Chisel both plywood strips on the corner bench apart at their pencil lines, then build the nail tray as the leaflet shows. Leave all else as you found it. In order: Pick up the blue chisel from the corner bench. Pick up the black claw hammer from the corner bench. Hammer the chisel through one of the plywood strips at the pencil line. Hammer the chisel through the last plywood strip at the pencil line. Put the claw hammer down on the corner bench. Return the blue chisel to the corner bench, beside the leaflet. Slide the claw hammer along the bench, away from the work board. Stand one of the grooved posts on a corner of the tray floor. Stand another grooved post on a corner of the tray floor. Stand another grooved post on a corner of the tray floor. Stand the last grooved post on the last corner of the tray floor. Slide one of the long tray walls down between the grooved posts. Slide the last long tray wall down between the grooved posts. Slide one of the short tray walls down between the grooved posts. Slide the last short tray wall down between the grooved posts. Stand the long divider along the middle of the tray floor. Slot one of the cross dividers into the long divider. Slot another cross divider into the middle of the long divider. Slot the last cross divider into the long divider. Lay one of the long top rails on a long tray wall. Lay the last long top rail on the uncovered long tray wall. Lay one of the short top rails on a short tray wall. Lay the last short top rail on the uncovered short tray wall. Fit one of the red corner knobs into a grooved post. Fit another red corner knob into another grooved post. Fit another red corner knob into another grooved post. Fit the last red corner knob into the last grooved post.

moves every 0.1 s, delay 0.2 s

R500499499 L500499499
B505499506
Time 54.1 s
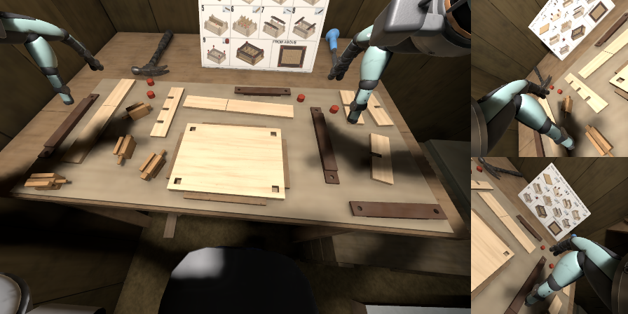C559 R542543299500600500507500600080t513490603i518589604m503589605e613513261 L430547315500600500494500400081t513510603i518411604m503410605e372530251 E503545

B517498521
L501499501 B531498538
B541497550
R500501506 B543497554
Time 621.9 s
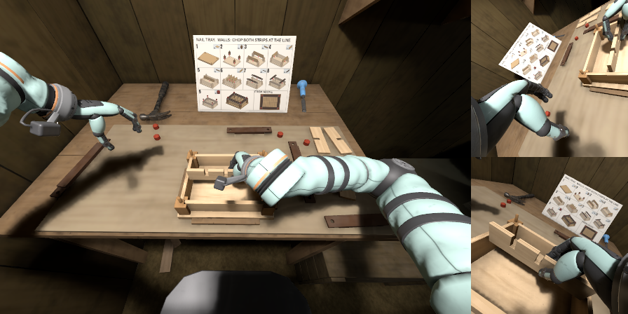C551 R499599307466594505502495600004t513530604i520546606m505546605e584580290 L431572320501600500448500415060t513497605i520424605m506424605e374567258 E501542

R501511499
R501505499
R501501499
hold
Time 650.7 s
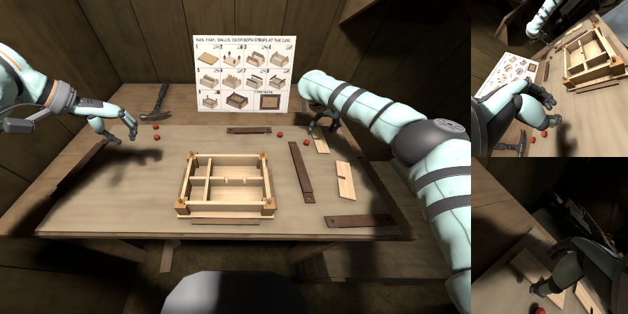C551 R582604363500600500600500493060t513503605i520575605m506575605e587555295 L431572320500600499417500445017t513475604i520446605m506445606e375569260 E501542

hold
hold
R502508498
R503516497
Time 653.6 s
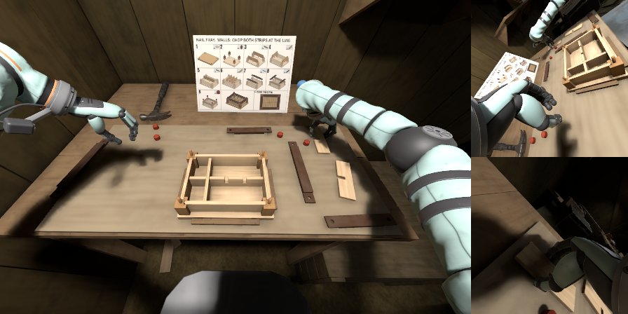C551 R583612363500600499600500493038t513513604i520564605m505564605e587559295 L432572319500600499417500445017t513475604i520446605m506445606e375569260 E501542

R501498498
hold
hold
R501491498 Lt500504500i500497500m500497499
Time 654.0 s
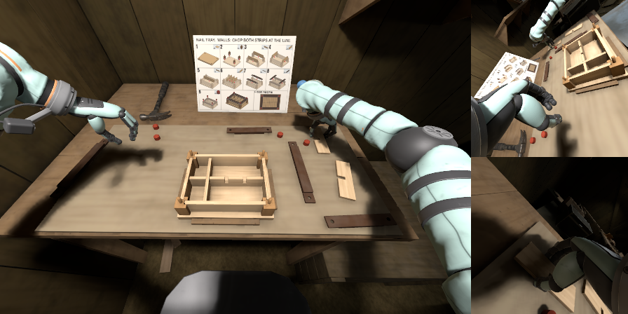C551 R583612363500600499600500493038t513513604i520564605m505564605e587559295 L432572319500600499417500445017t513475604i520446605m506445606e375569260 E501542

R500483497501499500500 Lt500509500i500491500m500491499
R498476496502496500500 Lt500511500i500489500m500489500
R495473494503493499500
R492478492504489499500
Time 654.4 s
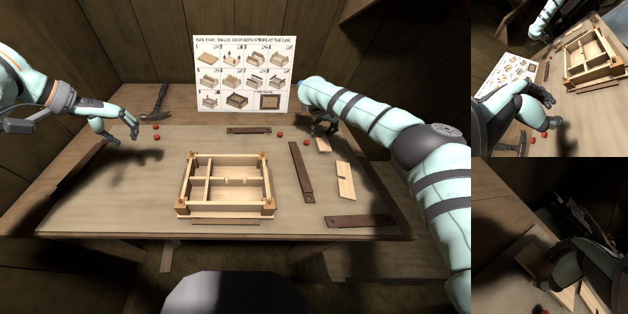C551 R582604362500600502600500497038t513513604i520564605m505564605e590556294 L432572319500600499417500445035t513484604i520437605m506437605e375569260 E501542

R489486490505486499500
R487490489506484499500
R487492488507483499500
R487492488507483500500
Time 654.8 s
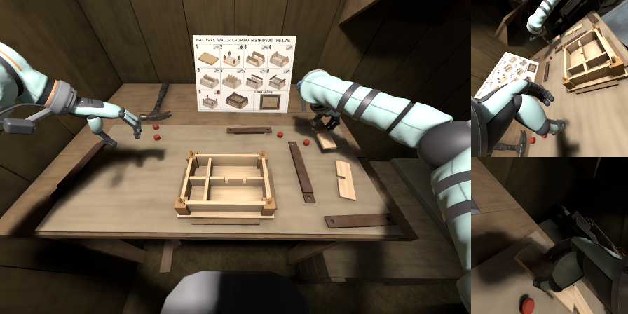C551 R578599359501600509599497516038t513513604i520564605m505564605e598553290 L432572320500600499417500445040t513487604i520434605m506434605e375569261 E501542

R487492489506483500500
R487492489506483499500
R487492489507483499500 L500499499
R487492489507483499500t501525494
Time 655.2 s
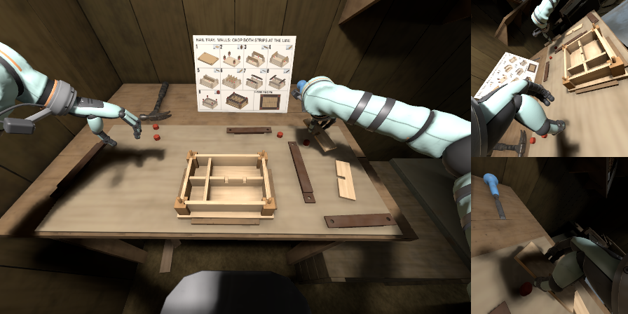C551 R572596355499598520591493540038t513513604i520564605m505564605e605553285 L432572320500600499417500445040t513487604i520434605m506434605e375569261 E501542

R487492489507483499500
R488492489507483499500
R488492489507483499500
R487492489507483499500
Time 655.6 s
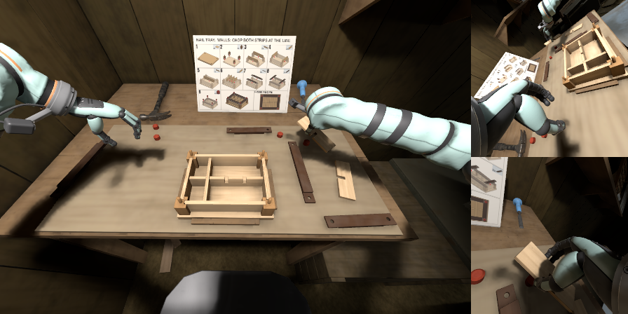C551 R566593351495595530577485562038t512513604i520564605m505564605e611554280 L432572320500600499417500445040t513487604i520434605m506434605e375569261 E501542

R487492489506483499500
R488492489506483499500
R488492489507482500500
R487492489507482500500
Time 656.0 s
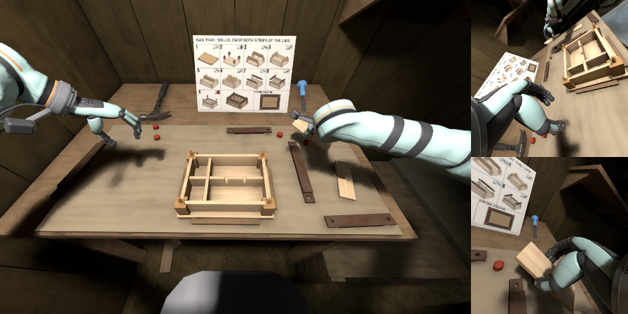C551 R560589347488592537559477578038t512513604i520564605m505564605e616555275 L432572320500600499417500445040t513487604i520434605m506434605e375569261 E501542

R488493489507483499500
R488493489507483499500
R488492489507483499500 L501498499
R488492490507483500500 L506498501500501498500
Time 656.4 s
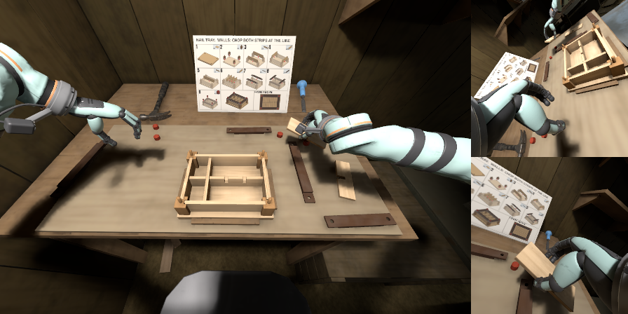C550 R554587343479588542536467587038t512513604i520564605m505564605e621554269 L432572320500600499417500445040t513487604i520434605m506434605e375569261 E501542

R487492490507483500500 L512497502500504496500
R488492490507482499500 L522495505499508493500
R488492490507482499500 L531493509498511490500
R488493490507483500500 L537493510497512489500
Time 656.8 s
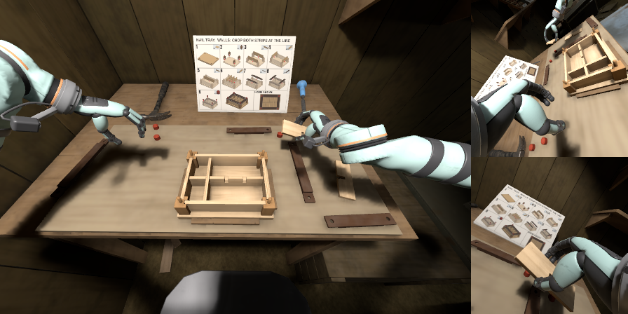C550 R547583338468583545508456589038t512513604i520564605m505564605e625553263 L439571322508600498412506452040t513487604i520434605m506434605e378570265 E501542

R488492490507483500500 L539493510497513488500e528512530
R488492490507483499500 L539492511498513488500e531513530
R488492490507482499500 L539492511498513487500e532511528
R488492490507482499500 L539493510498513487500e534510526
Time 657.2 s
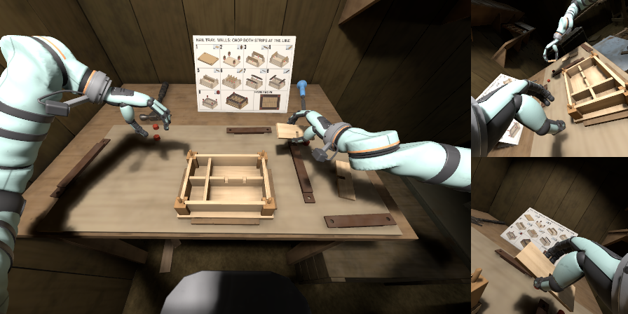C551 R541580335459580544488447584038t512513604i520564605m505564605e627552259 L454568326522597491407518468040t513487604i520434605m506434605e389574278 E501542

R487491490507483500500 L539493510498513488500
R487492491507483500500 L539493510497513488500
R488492491507482499500 L539493511497513487500
R488492491507482499500 L539493511498513487500
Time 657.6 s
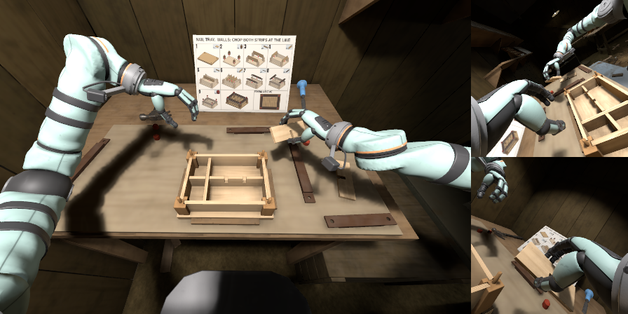C551 R535577330449576540466439572038t512513604i520564605m505564605e628550257 L472565331537591480407534486040t513487604i520434605m506434605e404577288 E501542

R487491491506483500500 L539493511498513487500
R487491491506483500500 L538493511498513488500
R487492491507483499500 L538493511498512488500
R487492491507483499500 L539494511498512488500
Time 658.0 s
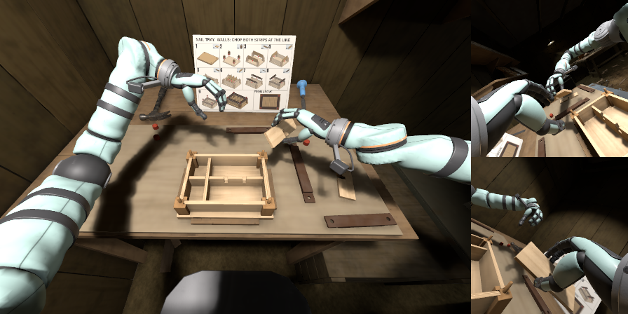C551 R529574326439573532446433551038t512513604i520564605m505564605e627547258 L492562336548580465415553505040t513487604i520434605m506434605e422575296 E501542

R486491490507483499500 L539494511498512488500e555480512
R487492491506483499500 L536496508498511489500e556476508
R488493492506484499500 L533499504499510490500
R490494493505488499500 L524502500500506494500
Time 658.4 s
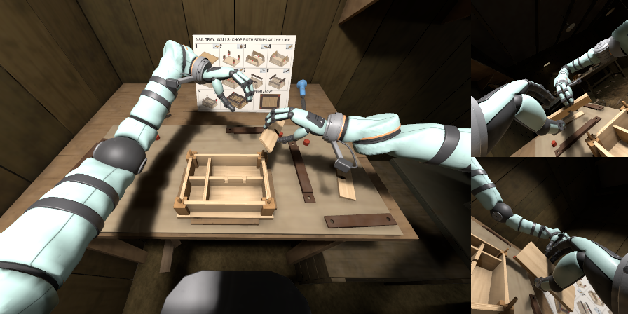C551 R523571322434571524436430531038t512513604i520564605m505564605e624543262 L507560340554570453427566515040t513487604i520434605m506434605e445567301 E501542

R493495495503493499500 L513503496500502497500
L504501496
R497498498500499500500 L499499497500500500500
hold
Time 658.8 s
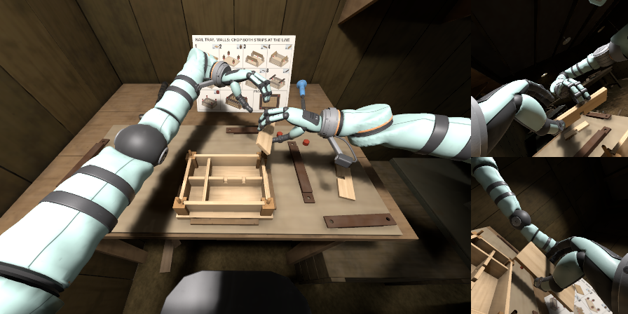C551 R521570321432571520432429519038t512513604i520564605m505564605e622541265 L515562340555566449432571519040t513487604i520434605m506434605e454561301 E501542

L498499498
R500498499
hold
hold
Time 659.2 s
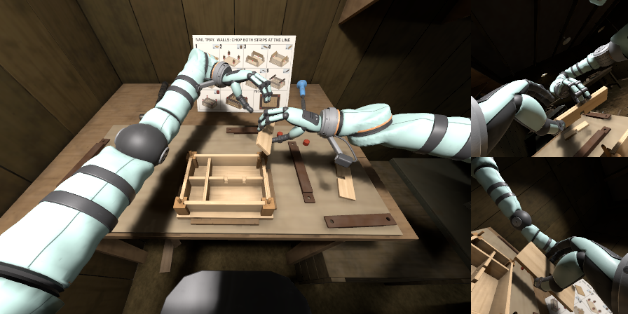C551 R521570321432571519432429519038t512513604i520564605m505564605e622541265 L515562340555566449432571519040t513487604i520434605m506434605e454561301 E501542

hold
R498498499 L498498497
R497498499 L497498496
hold
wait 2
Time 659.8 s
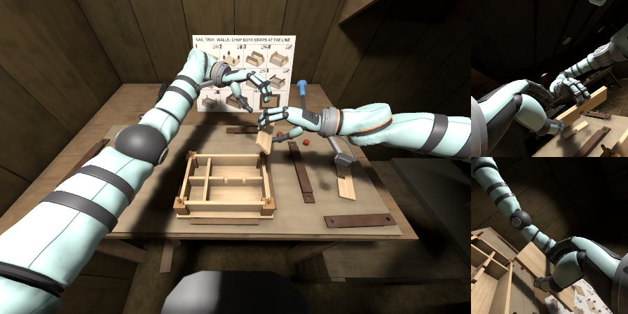C551 R520570321432571519432429519038t512513604i520564605m505564605e622541265 L515562340555567449432571519040t513487604i520434605m506434605e453562301 E501542

L503505491500499500500t500497500i500503500m500504500
Rm501487496 L507512485t500495500i500505500m500505500
R498499499 L511517482499499500500m500505500
L514518483t500496500i500504500m500505500
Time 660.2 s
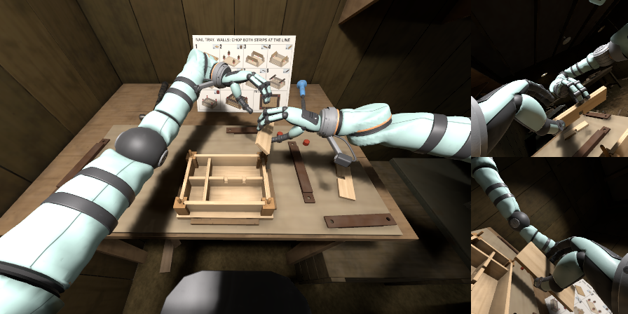C551 R520570321432571519432429519038t512513604i520564605m505564605e622541265 L516565337555567450431570519036t513485604i520436605m506437605e452569300 E501542

L512513487t500497500i500504500m500505500
L507507491t500497500i500504500m500505500
L502503494t500497500i500504500m500505500
Lt500497500i500504500m500505500
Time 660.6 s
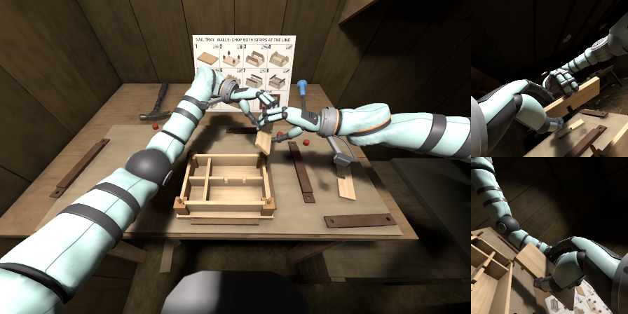C551 R520570321432571519432429519038t512513604i521563605m507564605e622541265 L521571332555566449431570518027t513481604i520441605m506442605e453577297 E501542

Lt500496500i500504500m500505500
Li500504500m500505500
Lt500496500i500504500m500506500
Lt500496500i500504500m500506500
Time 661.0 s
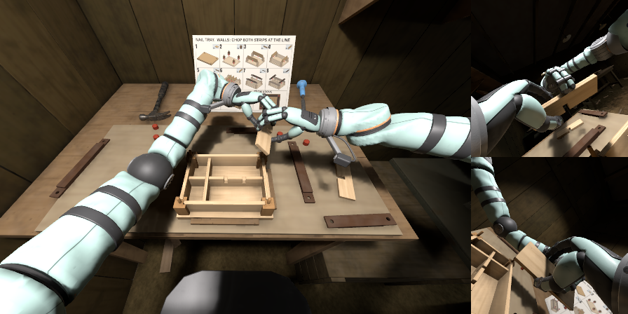C551 R520570321432571519432429519038t512513604i521563605m507564605e622541266 L522572331555566449431571517018t513478604i520446605m506448605e453578297 E501542

Rt503525494i498487498 Li500504500m500506499
Lt499496500i500504500m500506499
Lt499496500i500504500m500501499
Lt500501500i500504500
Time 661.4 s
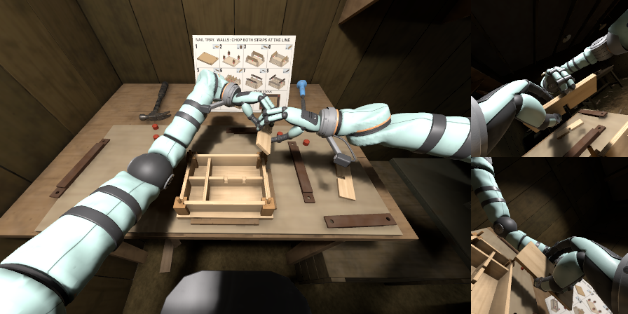C551 R520570321432571519432429519038t512513604i520563605m507564605e622541266 L522571331555566449431571517009t513474604i520450605m506454605e452578297 E501542

Lt500501500i500505500
Lt500499500i500503500
Lt500491498i499503499m499504499
Lt501483495i499505497m499507497
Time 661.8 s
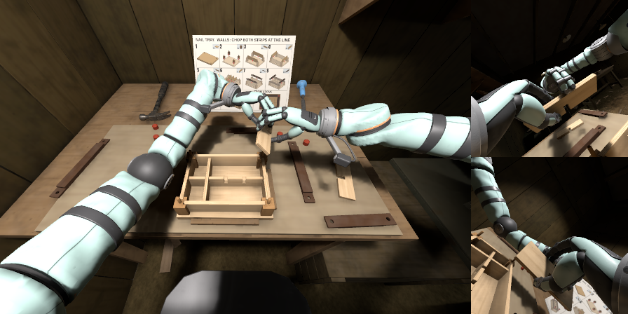C551 R520570321432571519432429519038t513513605i520564605m507564605e622541266 L522571331555566449431571517008t513474605i520454606m506454605e452578297 E501542

L499499499t502480493i498508496m499509496
L500499499m499509495
Li498509496m499510495
L499499499
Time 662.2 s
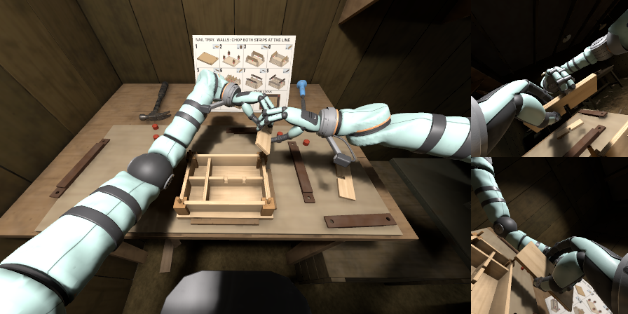C551 R520570321432571519432429519038t513513605i520563605m507564605e622541266 L522572331555566449431571517004t513471604i520454605m506455605e453578297 E501542

hold
hold
Rt501513498i499493499m499494498
Rt499500500i500499500m500499500
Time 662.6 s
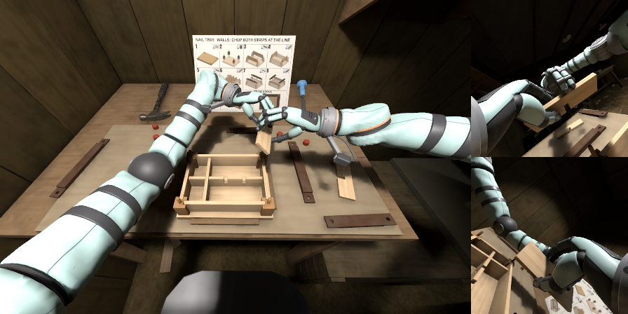C551 R520570321432571519432429519038t513513605i520563605m507564605e622541266 L522572331555566449431571517004t513471604i520455605m506455605e453578297 E501542

Rt500499500i500501500m500501500
Rt500499500i500502500m501502500
Rt501499500i500503500m500503500
Rt501498500i500503500m500503500
Rt501493500i500508500m500508500
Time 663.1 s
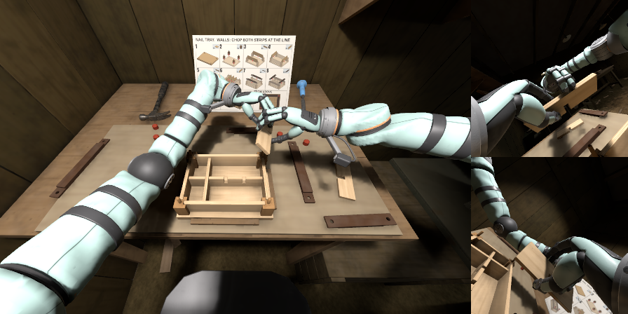C551 R520570321432571519432429519043t512510605i520565605m507565605e622541265 L522572331555566449431571517004t513471604i520455605m506455605e453578297 E501542

Rt500492500i500509500m499509500
Rt500495500
hold
hold
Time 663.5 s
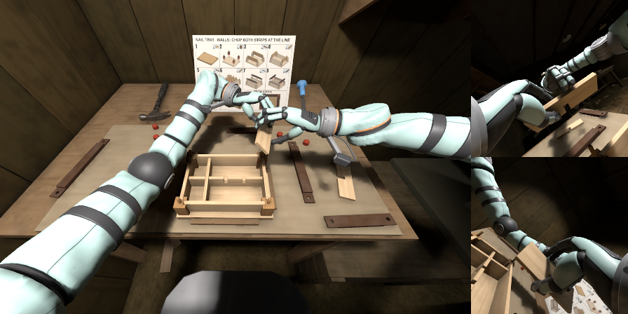C551 R520570321432571519432429519059t513503605i520574606m506574605e622541265 L522572332555566449431571517004t513471604i520455605m506455605e453578297 E501542

hold
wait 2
R502495498
R506491497
R512486495500502500500 Lt501481493i498507497m498510495
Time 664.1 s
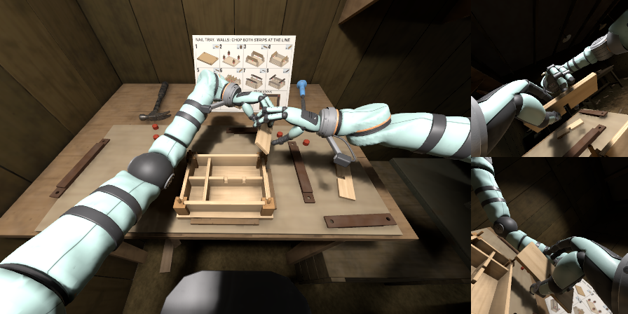C551 R521569321432571519432429519060t513503605i520575605m506576605e622541265 L522572331555566449431571517004t513471604i520455605m506455605e453578297 E501542

R519482495500504500500
R520484497501508501500 L498498497
R517491500501512502500 L497499496501499501500
R514498502501516502500 L494501495501498504500
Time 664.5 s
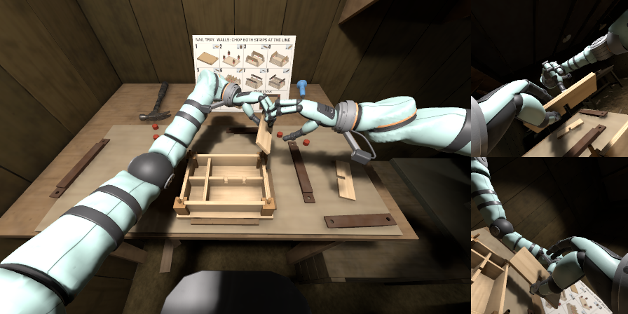C551 R528563320433570525434429523060t513503605i520575605m506576605e626537257 L522572331555566449431571518004t513471604i520454605m506455605e453578297 E501542

R511502503501517501500 L490502493501498507500
R511503504500518500500 L486503491501498510500
R512503505499518500500 L483504488502497513500
R512503505498517499500 L481505486502496515500
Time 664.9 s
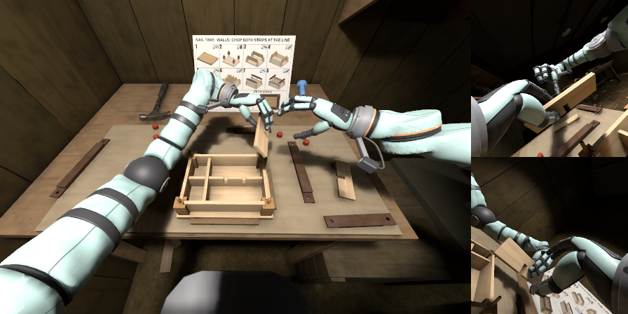C551 R534564322440569541443428539060t513503605i520575605m506576605e630542249 L518573329550573452424563516004t513471604i520454605m505455605e447581296 E501542

R512502505496517497500 L480506485502495516500
R512501505494517496500 L479506485502495516500
R512501506493516495500e499488502 L478507485502496516500
R512502507492514494500e497484504 L479508485502496517500e487497500
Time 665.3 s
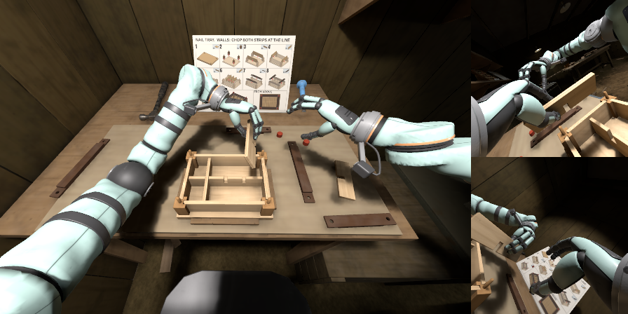C551 R541566325455574550453432557060t513503605i520575605m506576605e631545246 L509577323534584459410542512004t513471604i520454605m505455605e436584295 E501542

R513502507490512493500e496485506 L480507485502496517500e476494500
R514502507488510492500 L480508486502495516500e472490502
R513502508486509491500 L480508487502496515500e477491500
R513501508486507490500 L484508489501497513500
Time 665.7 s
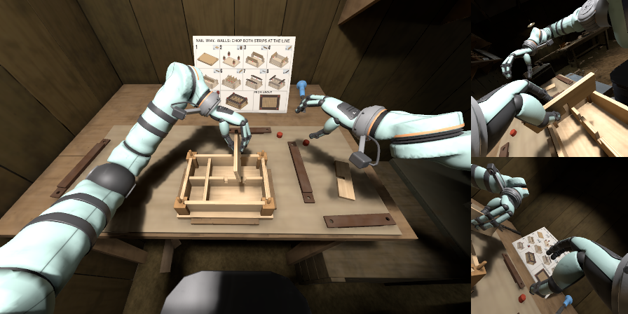C551 R549568329474586543460450576060t513503605i520575605m506576605e630538248 L499582317512593464401515505004t513471604i520454605m505455605e425582294 E501542

R513501508486505490500 L487510490501498510500
R514502508485502491500 L491510493501498507500
R513502508484499491500 L495510496500499504500
R512502508485497492500 L497507498500500502500
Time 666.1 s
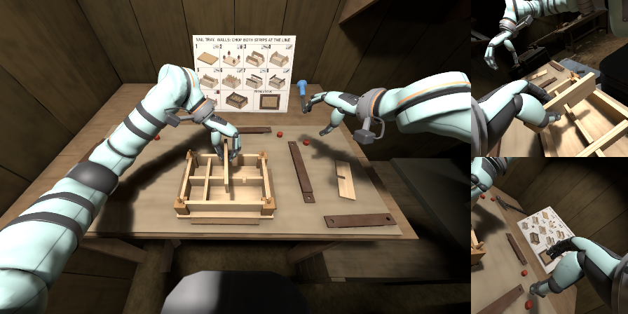C551 R556570333489597523459474587060t513503605i520575605m506576605e627535253 L494587314501594466400501502004t513471604i520454605m505455605e419581293 E501542

R512502507485496492500 L499504499
R510501505487497493500 L499502499t500482493m499511494
R506499503492498495500
R502499501496499497500
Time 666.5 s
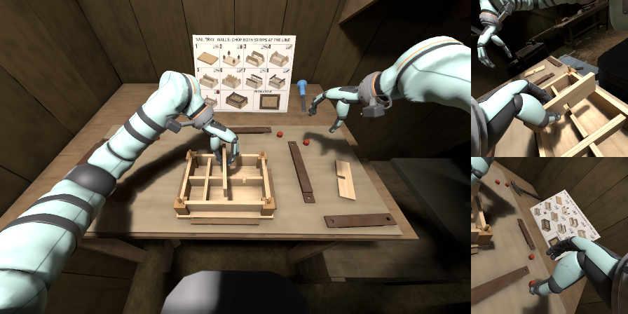C551 R561571335498600504453495588060t513503605i520575605m506576605e624534259 L494589313500594466400500502004t513471604i520454605m506455605e419582292 E501542

R500499500
hold
hold
hold
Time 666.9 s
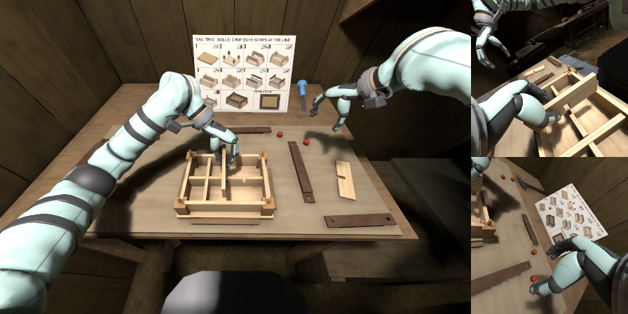C551 R561571335500600500452500588060t513503605i520575605m506576605e623534261 L493589314500594466400500502004t513471604i520454605m507456605e419582292 E501542

Lt501481493i499506498
L500499498
L501500498498502501500
L501502497497503501500
L501502497497503501500
L501501498498502501500
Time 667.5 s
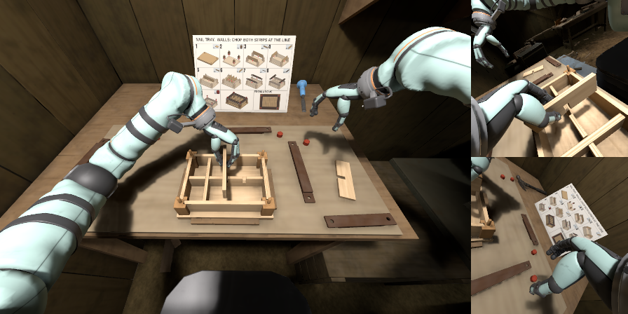C551 R561571335500600500452500588060t513503605i520575605m506576605e623534261 L494590313498593464400499504004t513471604i520454605m507456605e419581293 E501542

hold
hold
hold
L499499499499501499500
L499500499498503498500
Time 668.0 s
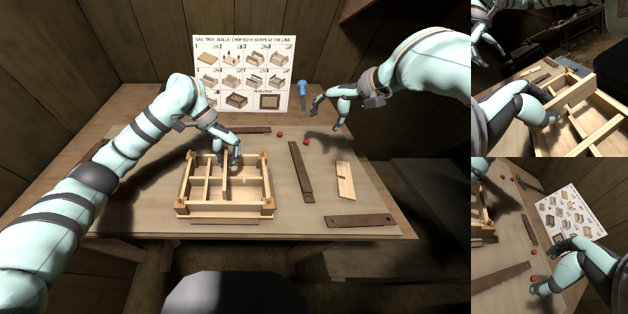C551 R561571335500600500452500588060t513503605i520575605m506576605e623534261 L494591313496593462400499506004t513471604i520454605m507456605e420581293 E501542

L500502499498503499500m497512493
L500503499
L499503500
R499498498 L499502501m501510495
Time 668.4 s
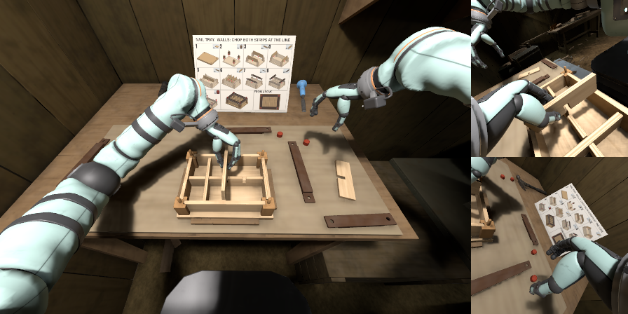C551 R562571335500600500452500588060t513503605i520575605m506576605e623534261 L495592313496592460400500510004t513471604i520454605m504456605e421582293 E501542

L499501502
L499500500502500500500
L499500499
L498500498502500500500
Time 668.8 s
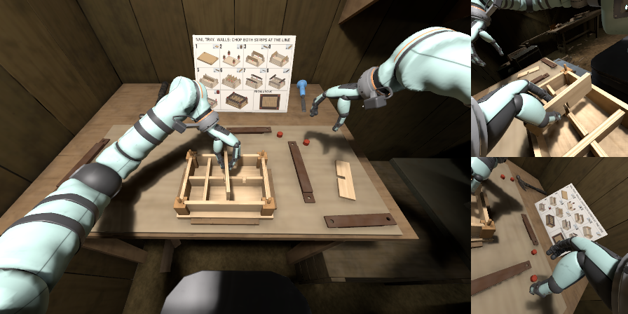C551 R561571335500600500452500588060t513503605i520575605m506576605e623534261 L494593314496592460400500509004t513471605i520454605m501457604e421582293 E501542

L499501498502500500500t499481492
L501501498502500499500
L500501498
L498502498501500500500
